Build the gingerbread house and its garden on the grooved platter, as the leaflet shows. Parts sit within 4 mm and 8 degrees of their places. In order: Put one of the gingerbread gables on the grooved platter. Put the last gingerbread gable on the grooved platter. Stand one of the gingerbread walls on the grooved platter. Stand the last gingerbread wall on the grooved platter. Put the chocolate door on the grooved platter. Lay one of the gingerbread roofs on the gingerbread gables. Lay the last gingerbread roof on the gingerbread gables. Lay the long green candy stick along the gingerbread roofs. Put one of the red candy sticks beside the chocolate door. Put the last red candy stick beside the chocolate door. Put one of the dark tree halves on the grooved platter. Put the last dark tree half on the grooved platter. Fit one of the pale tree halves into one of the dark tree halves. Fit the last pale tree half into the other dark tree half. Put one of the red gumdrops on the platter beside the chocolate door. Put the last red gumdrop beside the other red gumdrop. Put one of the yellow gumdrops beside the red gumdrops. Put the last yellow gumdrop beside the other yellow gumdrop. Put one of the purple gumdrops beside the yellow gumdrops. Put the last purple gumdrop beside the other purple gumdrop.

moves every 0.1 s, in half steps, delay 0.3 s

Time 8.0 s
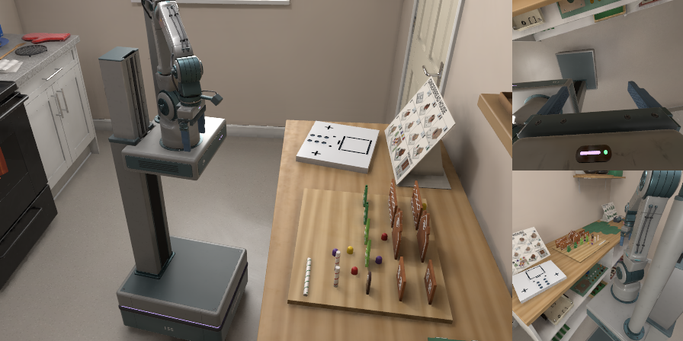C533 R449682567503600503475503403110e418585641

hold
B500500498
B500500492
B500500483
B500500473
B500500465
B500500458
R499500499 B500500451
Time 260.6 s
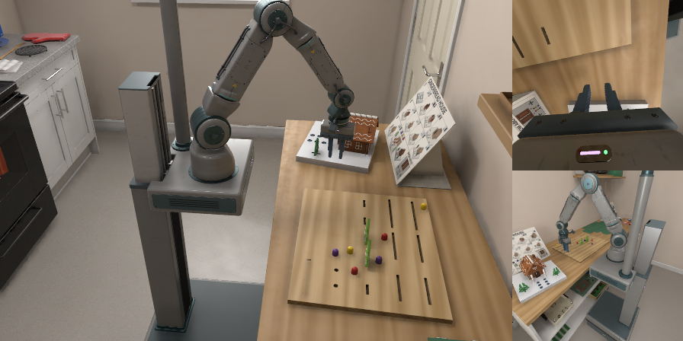C533 R566717599503600497403504525025e510590588

R520502394497496500500
R517504394499496501500
R518502396500496500500
R518498396500496500500
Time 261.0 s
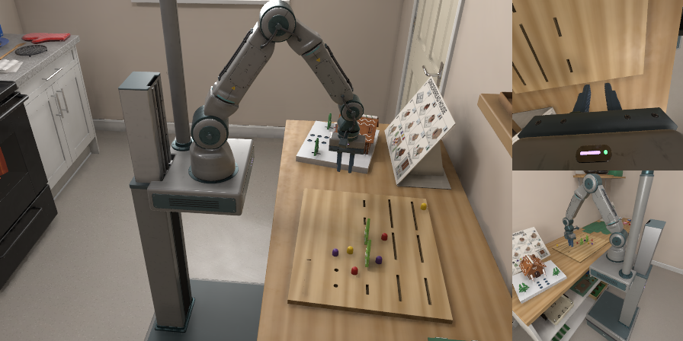C533 R571717576504600497403504523025e513591577

R519494397500496500500
R521494398500496500500
R519498400499496499500
R518500404499496499500e508518448
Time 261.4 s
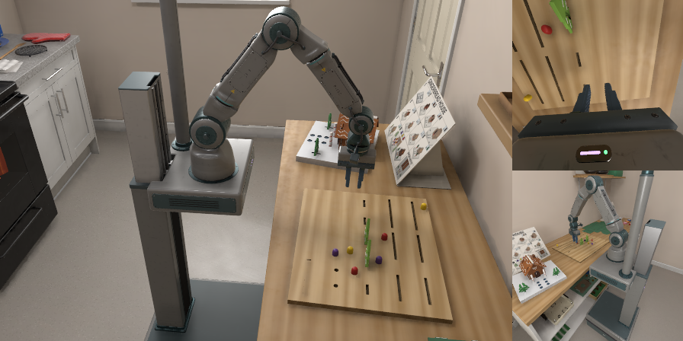C533 R575717554503600497402504519025e515593567

R514502417500496500500
R513504431
R510514456500498500500
R506524477
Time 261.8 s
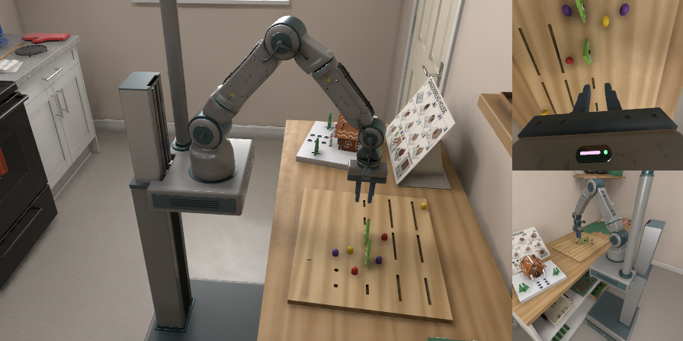C533 R579717534504600497401504517025e518596557

R500524492
R500516497499500499500
R500508500
hold
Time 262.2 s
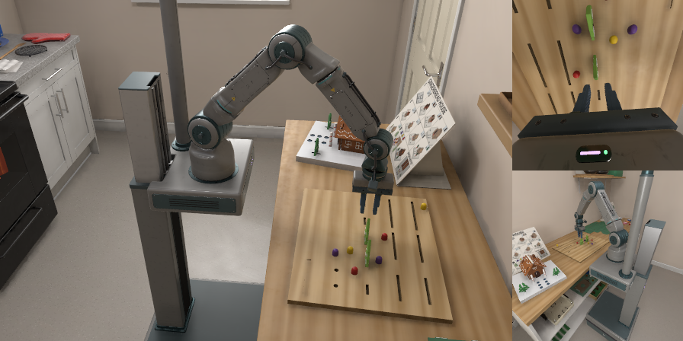C533 R581720526503600498401504515025e521600550

hold
hold
R500504500
R501508501
R501516501
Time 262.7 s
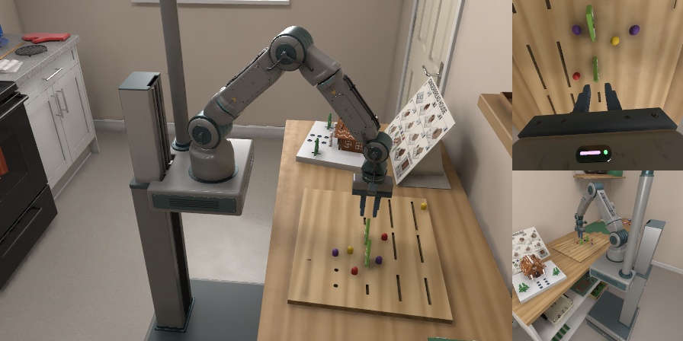C533 R581722526504600497401504515025e522601550

R500522500
R501528499
R501532499
R501536499
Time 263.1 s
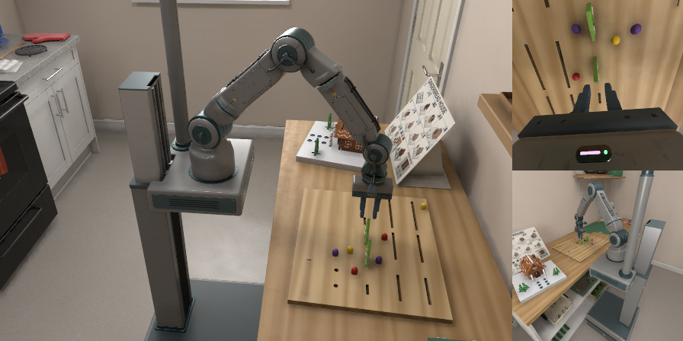C533 R581724526504600497401504515025e522602550

R500536500
R501530501500500503500
R501524501
R503516500500500500500
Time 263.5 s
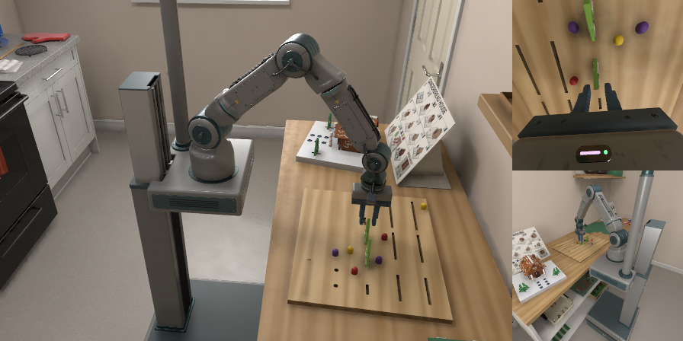C533 R581731526504600497401504515025e526606549

R503510500
hold
hold
hold
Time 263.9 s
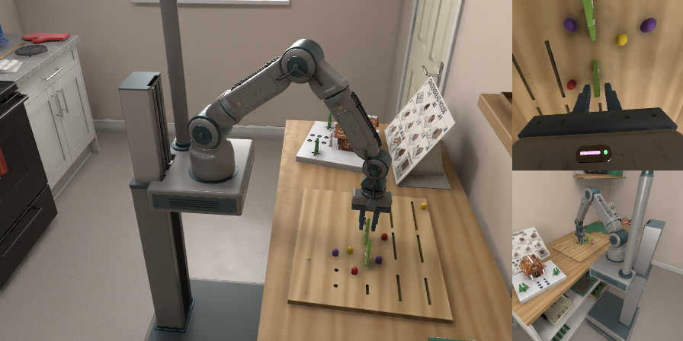C533 R581736526503600497401503515025e529609548

hold
R500500500500500500495
R497500500
R497500500500500500495
hold
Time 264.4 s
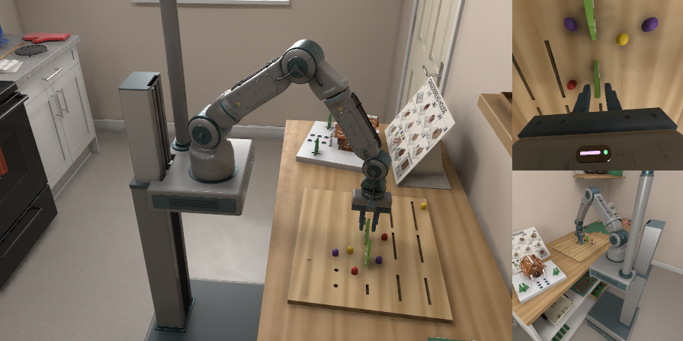C533 R582736526503600497401504515025e529609548

R500500500500500500495
hold
R500500500500500500497
hold
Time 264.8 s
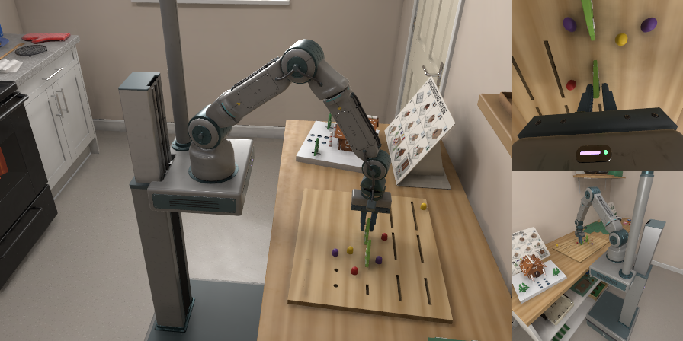C533 R581736526503600497401504515015e529609548

R500500500500500500497
hold
hold
hold
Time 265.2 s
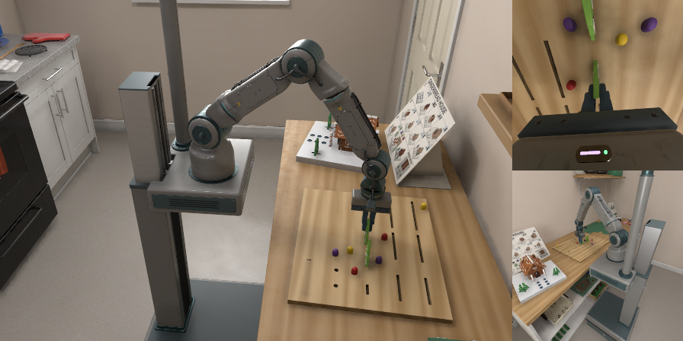C533 R581736526503600497401504515007e529609548

R501492499
R501480499
R499466499
R499454501
R497446508500498500500
R494444520500496500500
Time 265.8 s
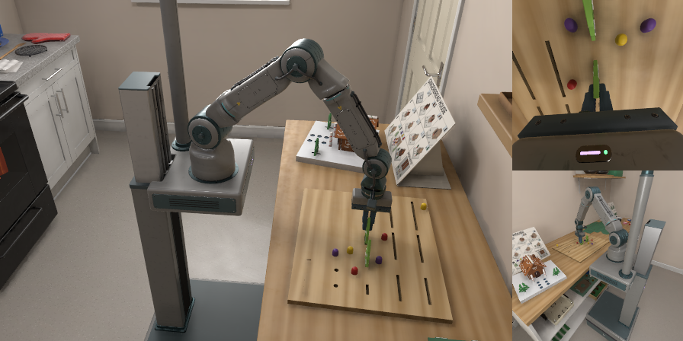C533 R581734526503600497401503515006e528608548

R487452547500490500500
R479464570500486500500
R474478587500482500500
R471486593500480500500
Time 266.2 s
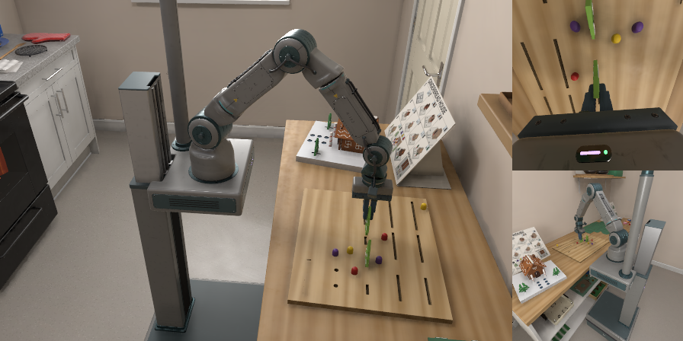C533 R581724527503600497401504514006e523602551

R468490599501478501500
R468488604501478501500e473474538
R469486606500478500500
R471484604499480501500
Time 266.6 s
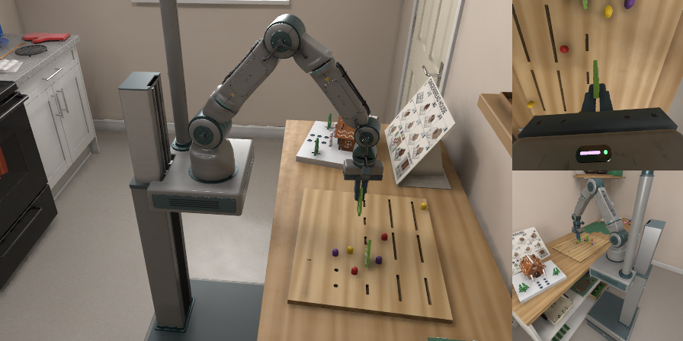C533 R575719544504600497400504502006e517595560

R471486607500480500500
R472490606500478500500
R469490603500478500500
R469490603501480501500
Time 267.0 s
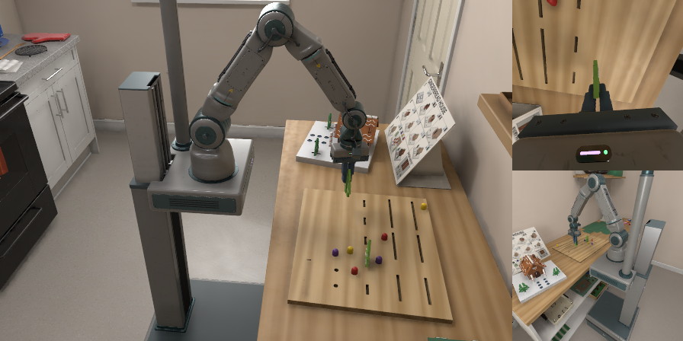C533 R569716565504600498401504487006e511590568

R471488602501480501500
R469490600501478501500
R472488600500478500500
R472486603500478500500
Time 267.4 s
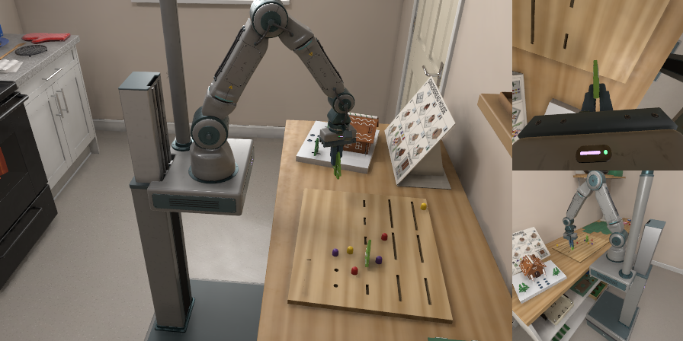C533 R562714587504600498404504472006e506587577

R471486604500478500500
R466488603500480500500
R468488604500480500500e497504528
R473490604501478501500
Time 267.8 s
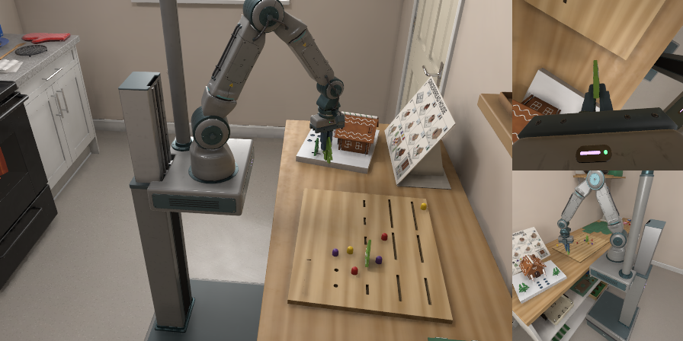C533 R556711608504600499410504457006e503586584

R486490600501478501500
R496490599501476501500
R505492599500476500500
R510496599501476499500
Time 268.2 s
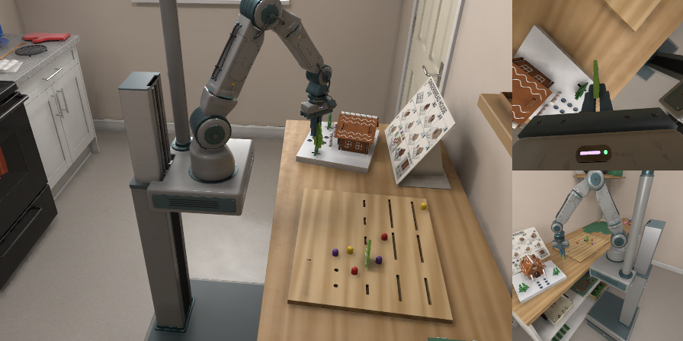C533 R549709630504600499417503444006e502586591

R523496601501474499500
R534496601500472500500
R543498598500474500500
R543500595500474500500
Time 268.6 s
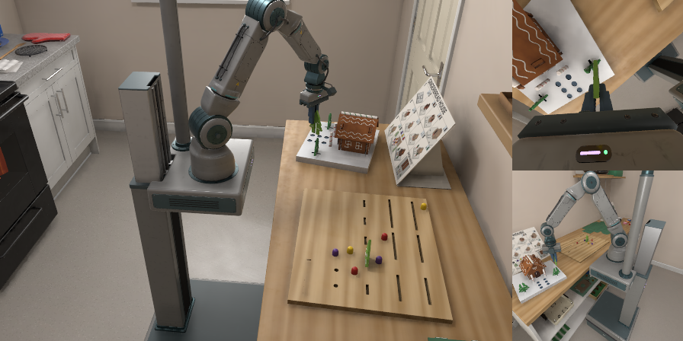C533 R550707650504600500428503431006e506591600

R541498597501472499500
R540496598503472500500
R540498598501474499500
R537502592500476500500
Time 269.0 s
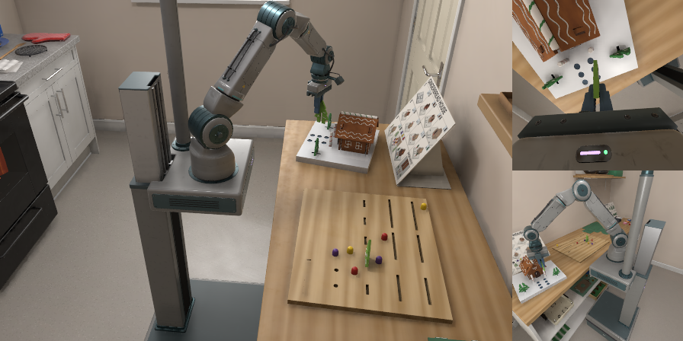C533 R557707671504600501443503418006e514600611

R530506580500478500500
R526510564501484499500
R519518545501490499500
R512526530
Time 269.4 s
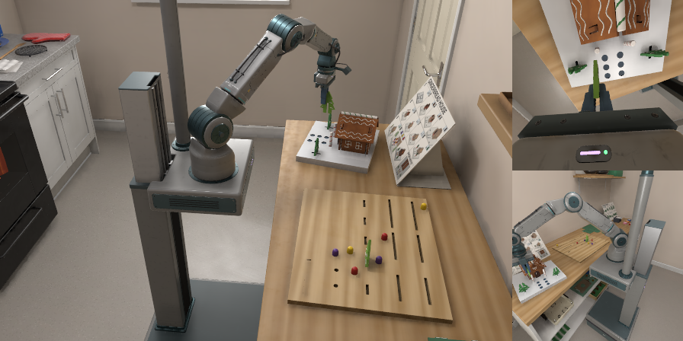C533 R565706691503600502460503409006e520615623

R507524518
R506516511
R503506506501500499500
hold
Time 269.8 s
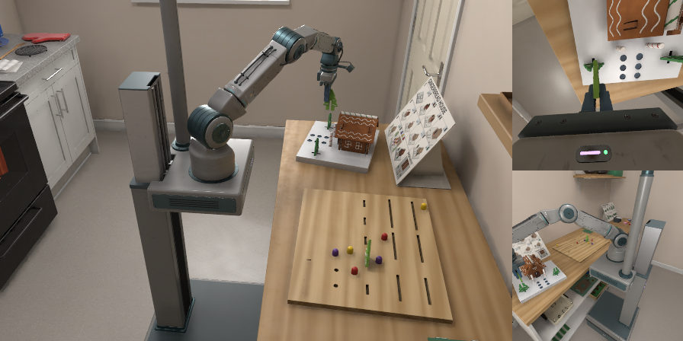C533 R569710702503600502467503406006e523626631

R499500499
R499500499
hold
R500502500
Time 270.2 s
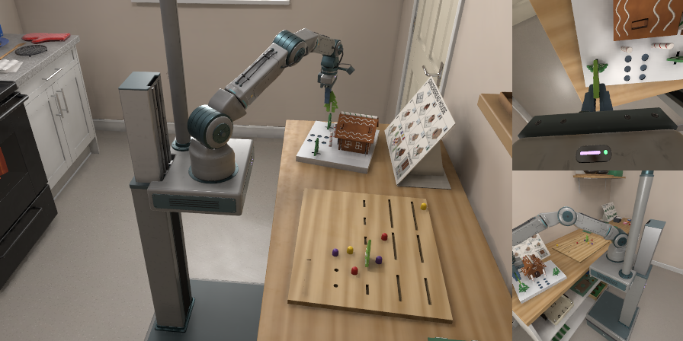C533 R570712703504600502467503406006e523629633

R500504500
R501506501
R501506501
R500506500
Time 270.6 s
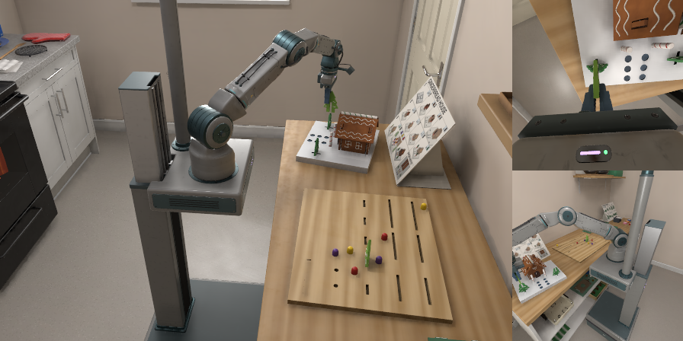C533 R570712703504600502467504406006e523628632

R499504499
R499506499
R500508497
R501510499
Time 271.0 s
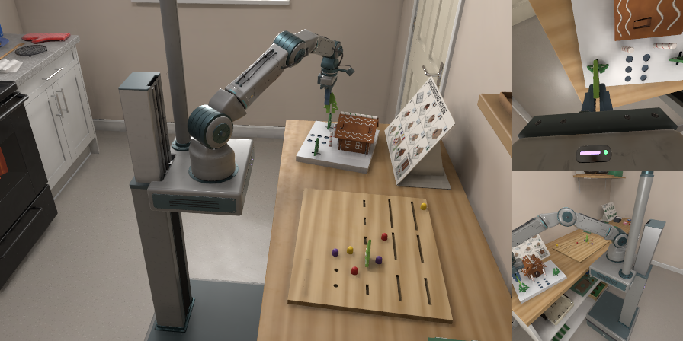C533 R570714703504600502467503406006e524629633

R501510499
R503510500
R501510499
R500510500
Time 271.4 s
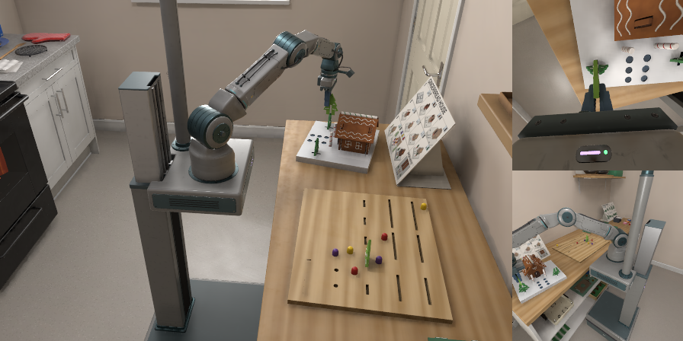C533 R570716703504600502467503406006e524630633

R500510500
R500510500
R500512500
R500512500
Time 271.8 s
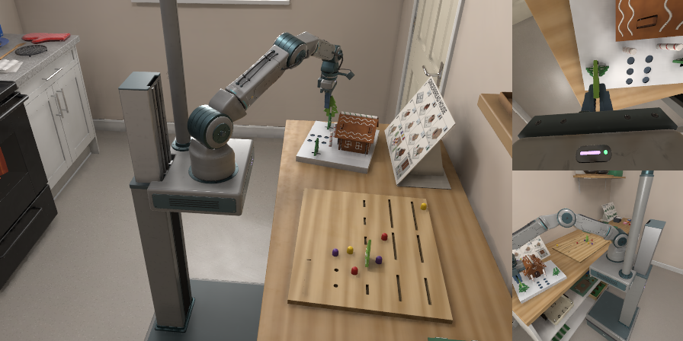C533 R570718703504600502467504406006e524631633

R500510500
R500510500
R500510500
R500510500
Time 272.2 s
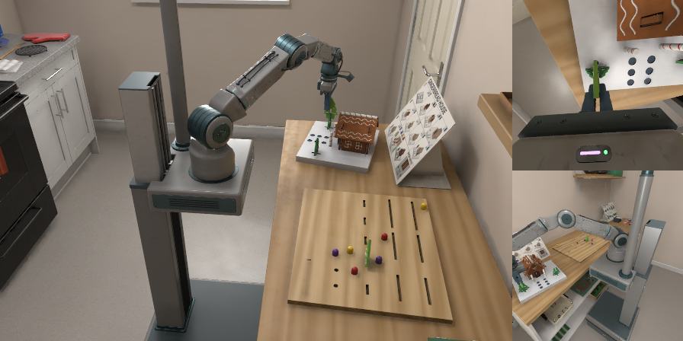C533 R570720703504600502467503406006e525632634

R500508500
R499506499
hold
hold
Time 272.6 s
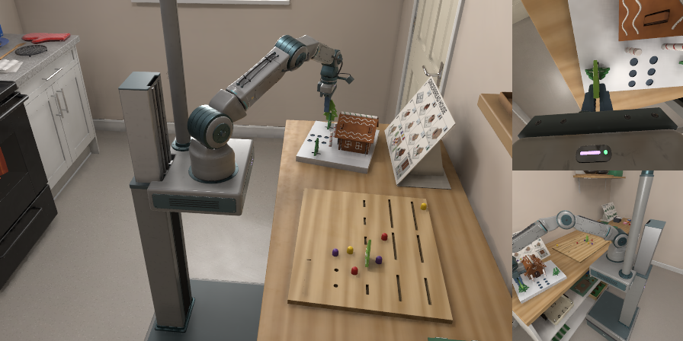C533 R570722703504600502467503406006e525633634

hold
R499498499
hold
R496500499
hold
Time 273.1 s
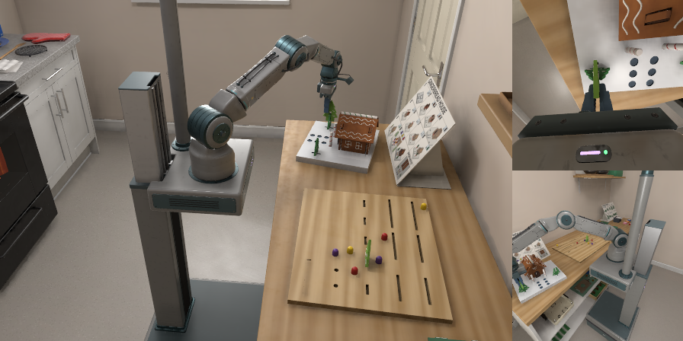C533 R570723703504600502467503406006e525633634

hold
hold
hold
hold
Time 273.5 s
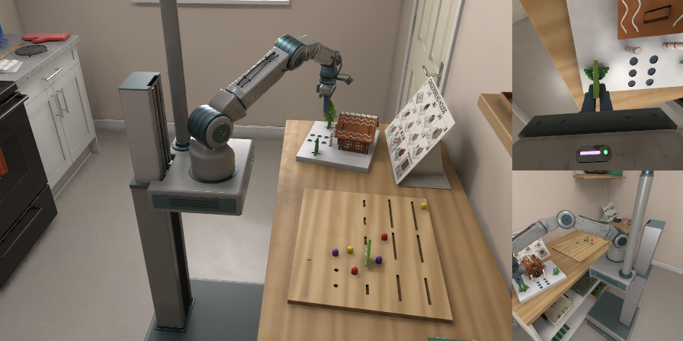C533 R570723703504600502467504406006e525633634

R501502499
R501504499
R501506499e507506496
R500506500
R500506500
R500506500
R499506499
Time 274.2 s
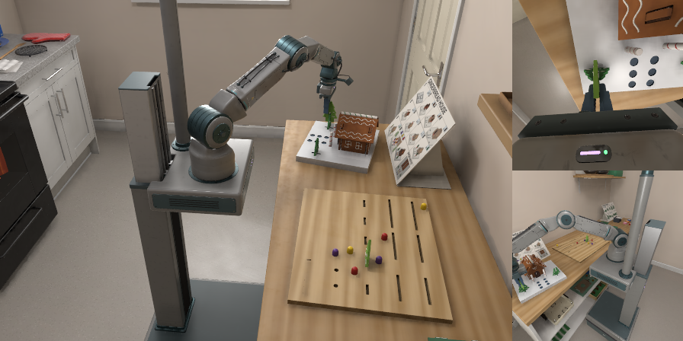C533 R570724703504600502467503406006e525633634

R499508499
R500506500
R500506500
R500506500
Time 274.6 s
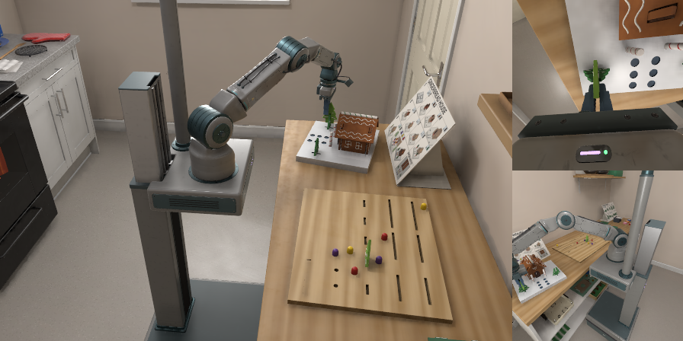C533 R570725703504600502467503406006e526634634

R499508499
R500506500
R500506500
R500506500
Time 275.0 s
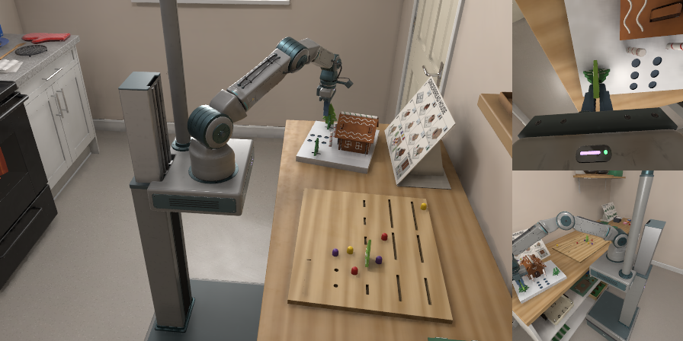C533 R570727703504600502467504406006e526635634

R500508500
R500508500
R500506500
R500504500
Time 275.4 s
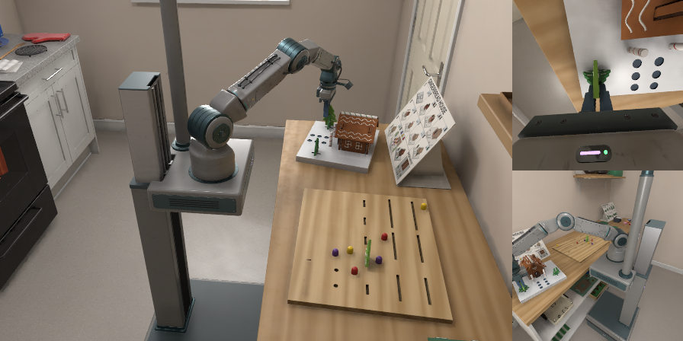C533 R570728703504600502467503406006e526636634

R499506499
R499508499
R499508499
R499506499
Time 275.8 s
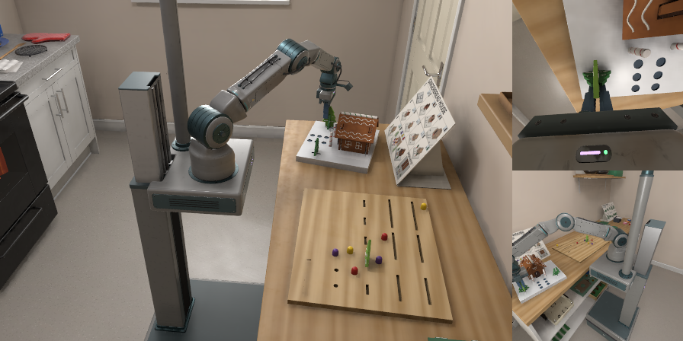C533 R570730703504600502467503406006e526636635

R499506499
R500506500
R500506500
R500506500
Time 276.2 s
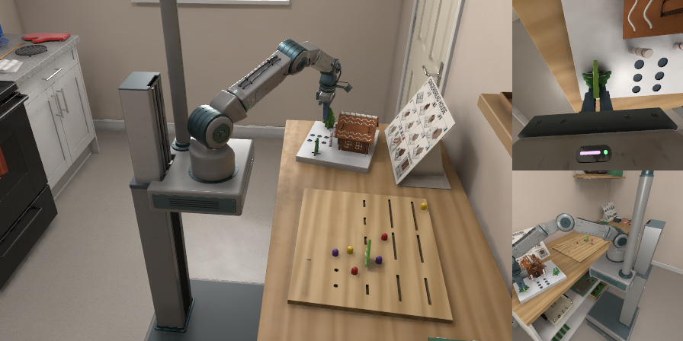C533 R570731703504600503467504406006e526637635

R500506500
R500508500
R503508500
R501506499
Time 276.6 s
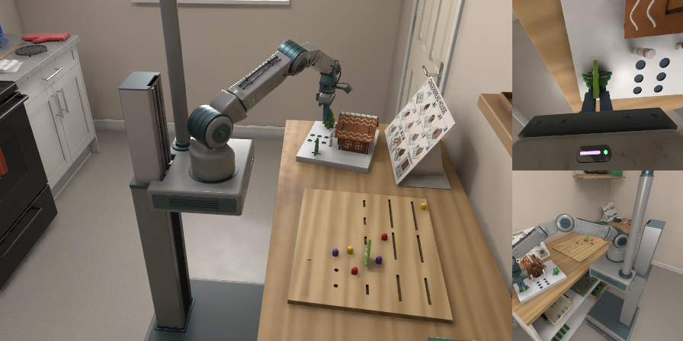C533 R570733703504600502467504406006e527638635

R501506499
R500506500
R500508500
hold
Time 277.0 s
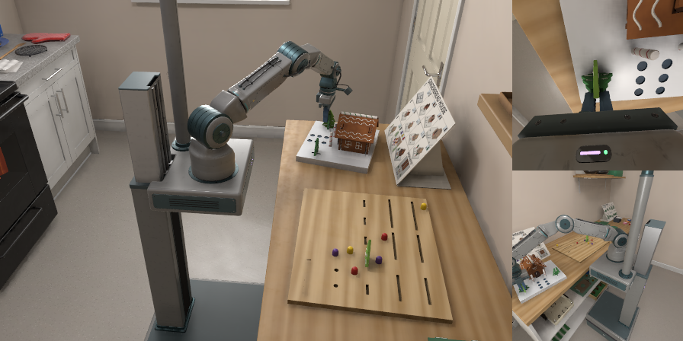C533 R570734703504600502467503406006e527639635

R500500500
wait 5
R499500499500500500520
hold
hold
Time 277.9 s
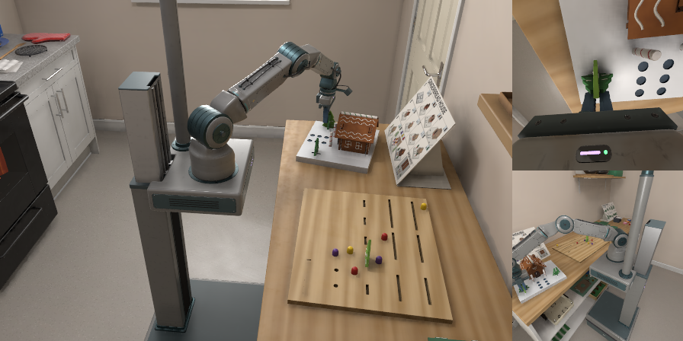C533 R570735703504600502467503406006e527639636

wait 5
R499492499
R499480499
R497466497
R496454499
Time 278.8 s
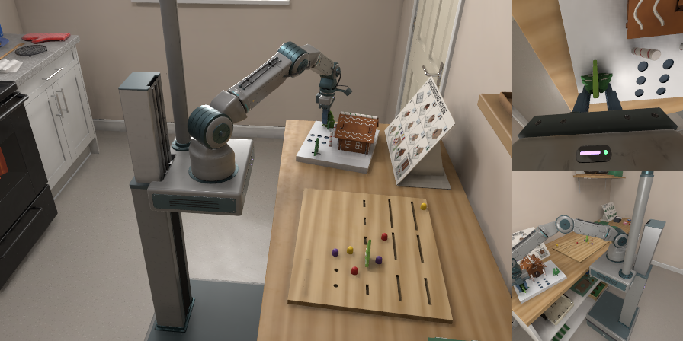C533 R570735703504600502467503406026e527639635

R496442499
R496432499
R489436483500506500500
R481448463500512500500
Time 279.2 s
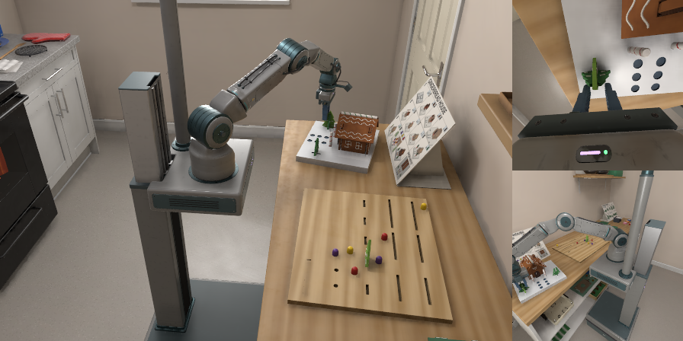C533 R569729703504600502467503406026e526635634

R471470436500518500500
R467488415500524500500
R463498405500528500500
R460498405500528503500
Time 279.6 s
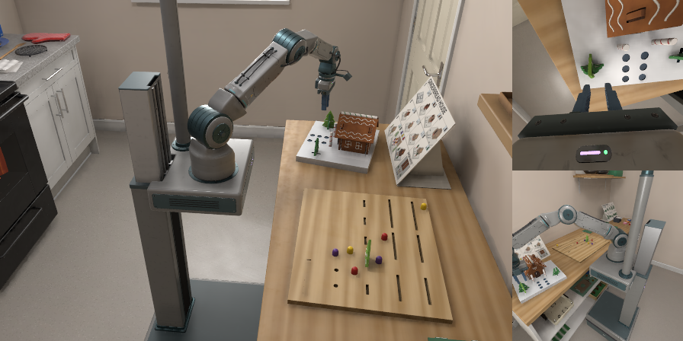C533 R567717700504600502464504407026e523625630

R457500405500526503500
R461502403499526501500e474444445
R463500399500526500500
R467496398500526500500
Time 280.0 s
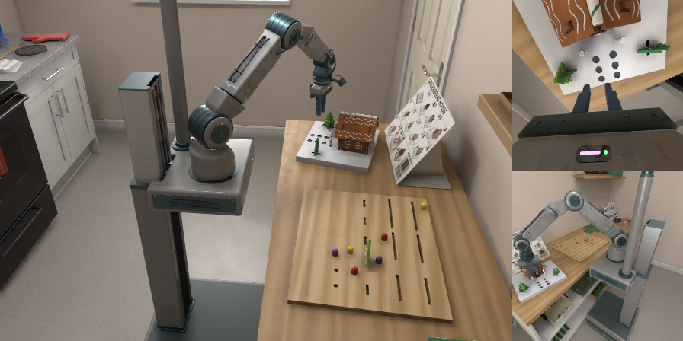C533 R560715681504600502447504415026e518609619

R473494398499526501500
R480494399499524501500
R491498399499524501500
R500500397500522500500
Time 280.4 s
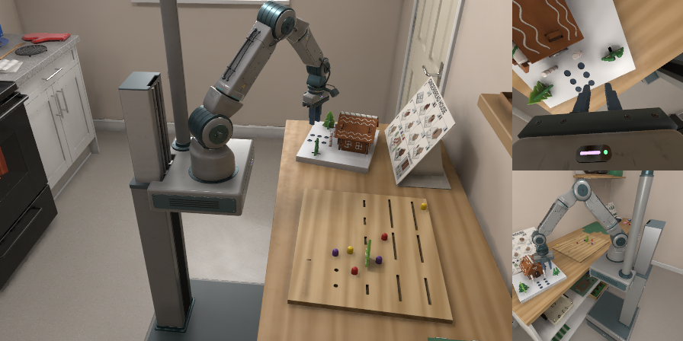C533 R552715660505600502432504427026e512597607

R504502395500520500500
R508500394500518500500
R514500394499518501500
R520500394499518501500
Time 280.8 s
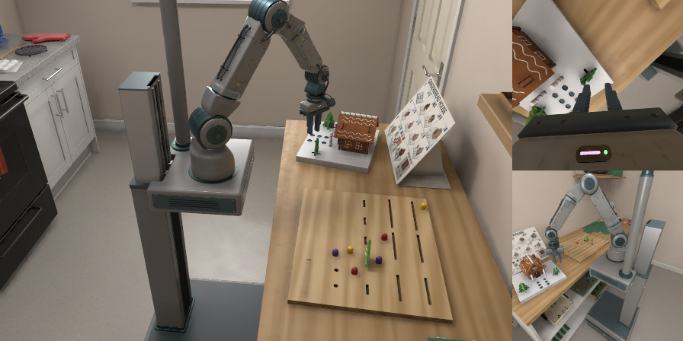C533 R550715639504600501421504439026e506591598

R525502394499516501500
R527502396500516500500
R522500397500518500500
R518496398500518500500
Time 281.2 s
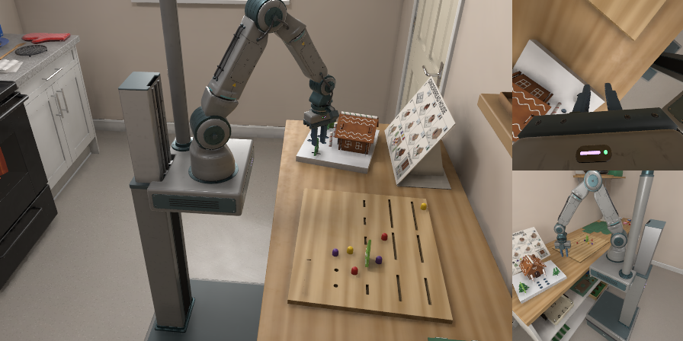C533 R553715618504600500413504450026e505587588

R519496400499518499500e500498455
R522498400499516499500
R524502398500516500500
R524504398500518500500
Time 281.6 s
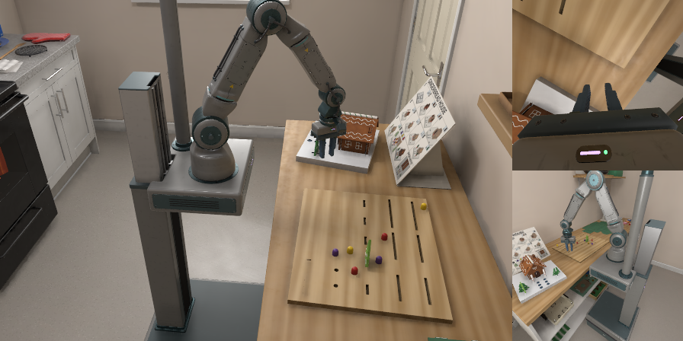C533 R558715596504600500408504462026e505587580

R521502396499518501500
R520498394499516501500
R517498391500516500500
R514502391499518499500
